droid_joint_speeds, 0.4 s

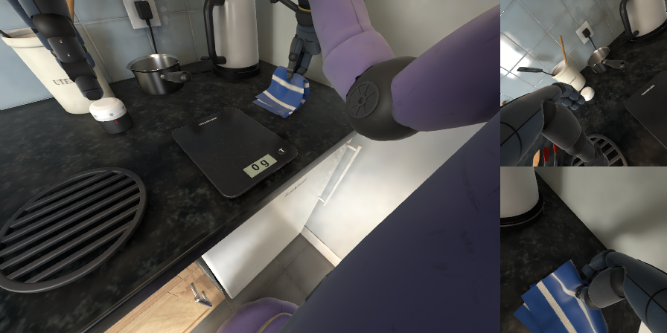R joints 40 7 26 84 -20 -109 48, 511 -451 62, 0 41 -91, 15 -90 -40, 0, tips 18 37 104, 26 49 106, 7 49 106. L joints 98 6 -98 98 -124 84 -84, 475 -43 177, 0 0 -100, -100 0 0, 83, tips 17 11 104, 26 -92 107, 7 -92 107. Torso joints 432. Head -40 48. Camera 205 -52 248, 51 -43 -74, -64 -77 0

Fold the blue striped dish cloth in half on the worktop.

[0.17, 0.20, 0.22, -0.60, 0.21, 0.16, -0.10, 1.00, 0.000, 0.000, 0.000, 0.000, 0.000, 0.000, 0.000, 0.000, 0.000, 0.00, 0.00, 0.00, 0.00, 0.00, 0.00, 0.00, 0.00, 0.000, 0.000, 0.000, 0.000, 0.000, 0.000, 0.000, 0.000, 0.000, 0.000, 0.00, 0.00]
